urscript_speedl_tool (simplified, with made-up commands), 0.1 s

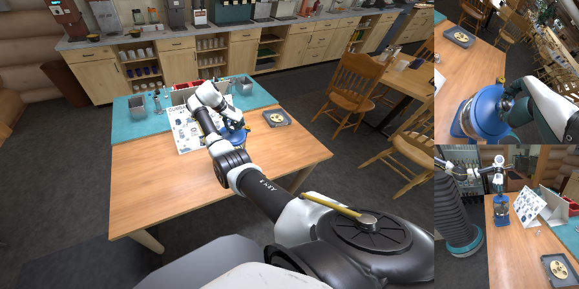R 71 523 577, 0 100 0, 100 0 7, 23, tips 15 27 124, 24 65 125, 6 66 125, -10 43 56, -22 42 51. Base. Head -25 48. Camera 839, 0 75 67, 100 0 0

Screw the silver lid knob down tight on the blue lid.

speedl(in_tool([-0.003, 0.003, -0.001, 0.00, 0.00, -0.47]), a=5)
rq_move(198)
set_thumb([0.000, -0.051, 0.010])
set_index([0.005, 0.026, 0.005])
set_middle([0.001, 0.031, 0.006])
set_ring([0.000, 0.000, 0.000])
set_little([0.000, 0.000, 0.000])
set_base([0.000, 0.000, 0.00])
set_head([0.00, 0.00])
